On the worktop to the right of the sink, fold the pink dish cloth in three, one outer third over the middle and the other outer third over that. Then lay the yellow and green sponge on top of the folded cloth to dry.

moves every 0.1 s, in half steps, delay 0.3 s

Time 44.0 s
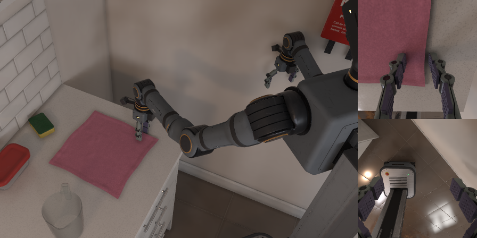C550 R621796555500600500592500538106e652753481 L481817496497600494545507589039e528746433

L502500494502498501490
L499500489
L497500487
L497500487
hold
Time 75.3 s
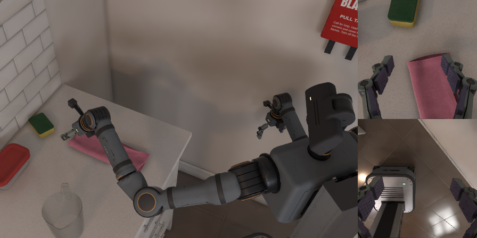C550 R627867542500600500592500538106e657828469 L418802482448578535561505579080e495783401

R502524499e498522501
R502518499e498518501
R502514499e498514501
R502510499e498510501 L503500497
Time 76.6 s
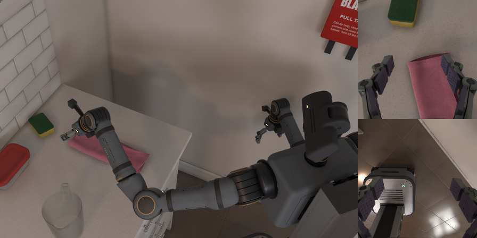C550 R627875542500600500592500538106e657837469 L417802482448577536561505579081e494789403

L417506503524514521500
L446506502
R502500501
L492500500505500505500
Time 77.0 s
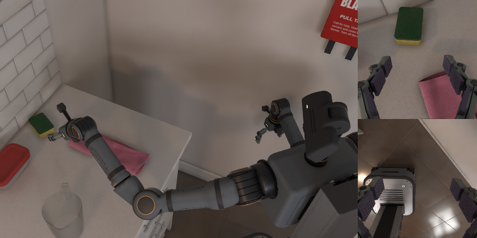C550 R627875542500600500592500538106e657837469 L404803483446567551569501572086e494788403

hold
hold
hold
L491514510500496500500
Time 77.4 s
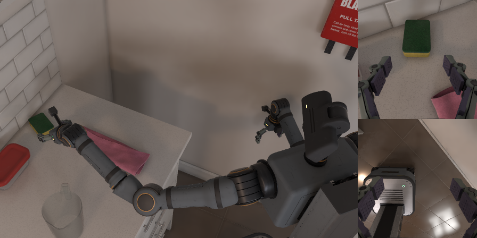C550 R627875542500600500592500538106e657837469 L397804483444560557571500570086e494789406

L480532522500494500500
L470546536500494500500
L464550542500494500500
L467546541
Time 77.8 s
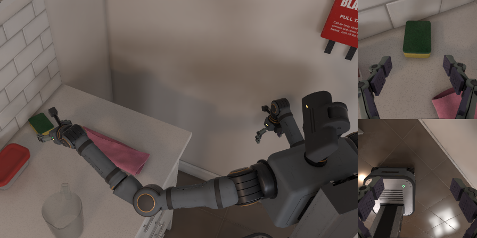C550 R627875542500600500592500538106e657836469 L396805484443560557571500571086e495790409

L472536534
L486522523
hold
hold
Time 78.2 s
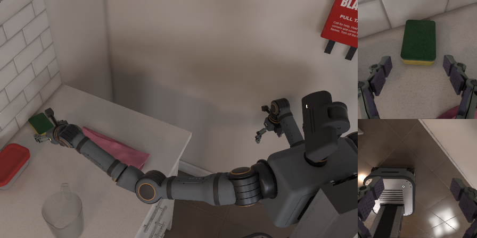C550 R626875542500600500592500538106e657837469 L391813489442560555569499573086e495789420

L504498501499500502460
hold
L504496499
hold
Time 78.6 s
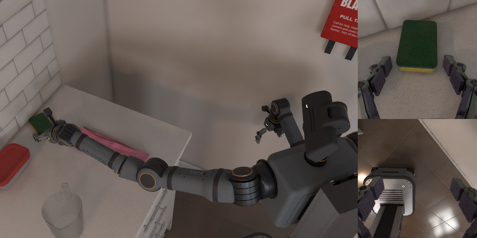C550 R627875542500600500592500538106e657837469 L388816492442560555569500573086e496785427

hold
hold
hold
hold
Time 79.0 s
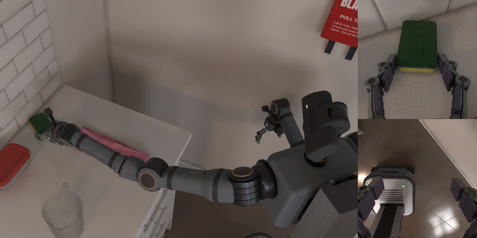C550 R627875542500600500592500538106e657837469 L388816492442560555569500573056e496785427

hold
hold
L511476497499496498500
L520454493499492498500
L538432487499486498500
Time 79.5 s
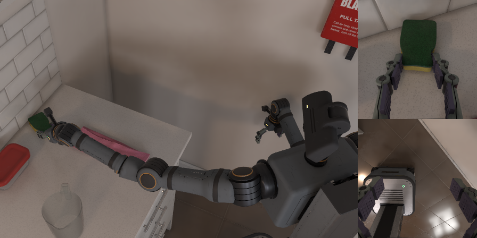C550 R627875542500600500592500538106e657836469 L388816492442560555569500573047e496785427

L561426481499480498500
L591440476499472498500
L615458470497466497500
L635478467497464495500
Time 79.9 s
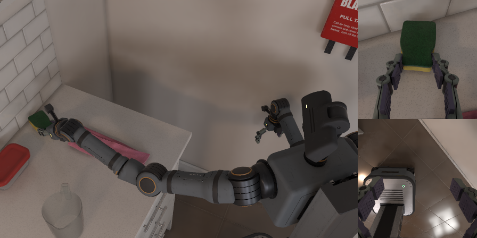C550 R626875542500600500592500538106e657837469 L392808491439561551564500577047e496790421

L645490466499462496500
L652496465499462496500
L652500465501462498500
L652502463500462500500
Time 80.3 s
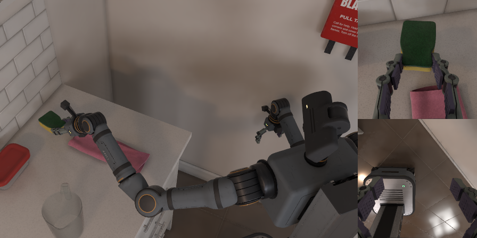C550 R627875542500600500592500538106e657836469 L411803486431562537548500588047e496793402

L648506462499462502500
L645508461501464502500
L634512463501466502500
L610520467501472502500
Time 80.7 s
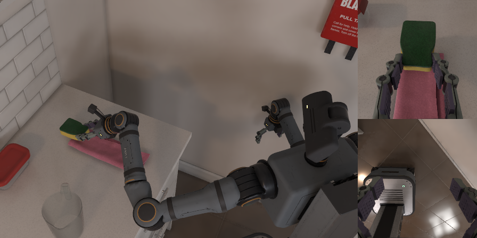C550 R627875542500600500592500538106e657836469 L431803482425562525531500595047e495787392

L581528474499480502500
L550536482500488500500
L528536489
L514526493
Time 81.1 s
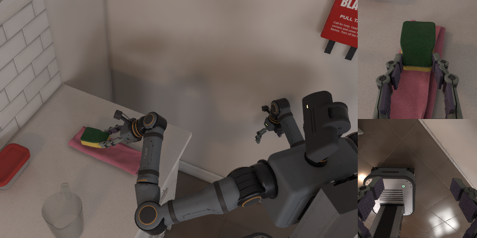C550 R627875542500600500592500538106e657836469 L451805477421560512515500599047e497791391

hold
L505504497
hold
hold
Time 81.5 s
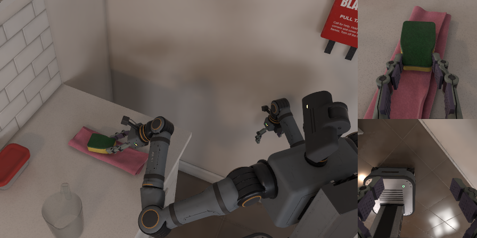C550 R627875542500600500592500538106e657836469 L455811475421560509511500599047e500798392

hold
hold
hold
L501496496
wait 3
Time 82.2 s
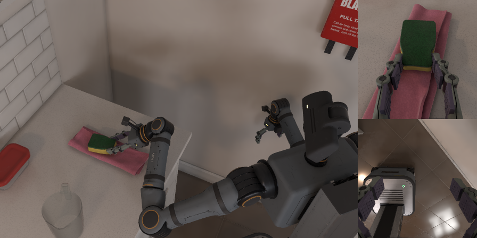C550 R627875542500600500592500538106e657836469 L455811475421560509511500599047e500799392

hold
L503498497500500500529
hold
hold
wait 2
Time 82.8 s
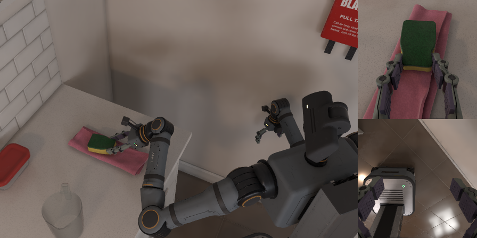C550 R627875542500600500592500538106e657836469 L455811475421560509511500599047e500798391

hold
hold
hold
L505488497
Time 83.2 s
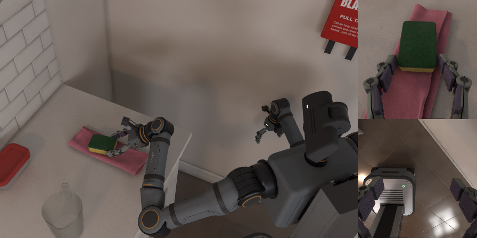C550 R627875542500600500592500538106e657836469 L455811475421560509511500599076e500798391

L509472498
L513452497499500502500
L517432498500500506500
L517412498501498513500
L512396501503498519500
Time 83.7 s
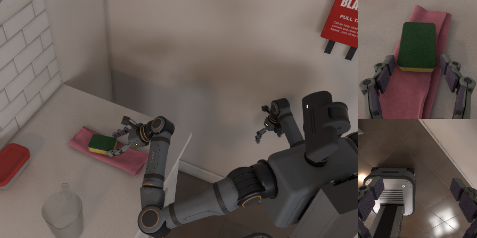C550 R627875542500600500592500538106e657836469 L456809475421560509511500599076e500797391

L510390503502498523500
L506394502504500526500
L506414502503500521500
hold
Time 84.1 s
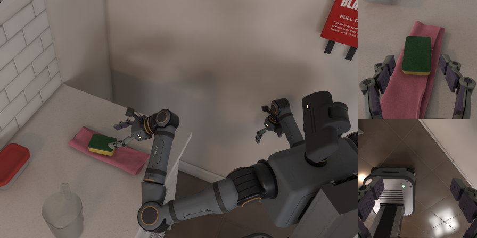C550 R627875542500600500592500538106e657836469 L458796475417555509511500599076e499798395

L502472499
hold
hold
L501498496499500502500
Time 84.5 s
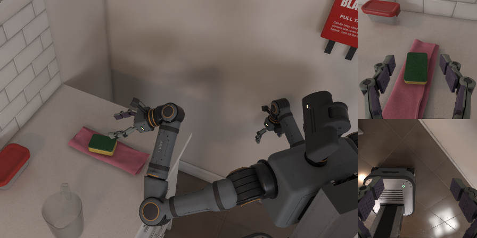C550 R627875542500600500592500538106e657836469 L459784476412547510511500599076e500801402

hold
L503498497
hold
hold
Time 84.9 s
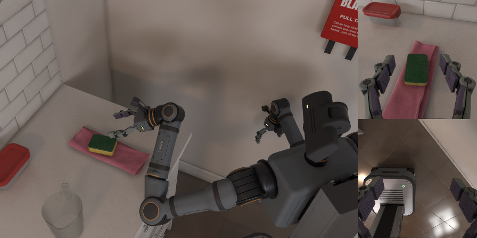C550 R627875542500600500592500538106e657836469 L458783476412546510511500599076e500802403

hold
hold
hold
hold
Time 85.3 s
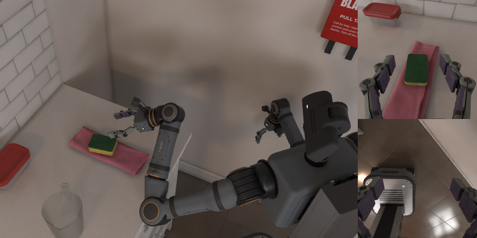C550 R627875542500600500592500538106e657836469 L458783476411545510511500599076e500802403

hold
hold
hold
hold
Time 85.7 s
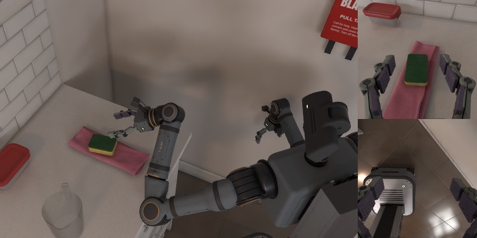C550 R627875542500600500592500538106e657836469 L458783476412545510511500599076e500802403

done
